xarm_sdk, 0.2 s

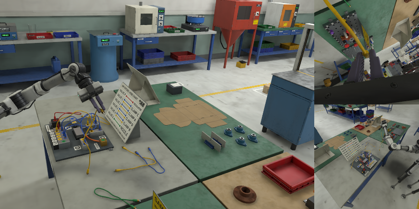R 845 -10 439, 36 -65 -67, 93 20 31, 13. Base. Camera 650 -1138 1003, 35 83 -43, 93 -36 5
arm.set_servo_cartesian([845.4, -10.1, 439.0, 154.9, 42.6, 84.3])
arm.set_gripper_position(97)
base.move(0.0, 0.0, 0.0)

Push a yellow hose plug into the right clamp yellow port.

arm.set_servo_cartesian([845.6, -10.1, 438.9, 155.0, 42.6, 84.3])
arm.set_gripper_position(4)
base.move(1.4, 0.3, 0.0)
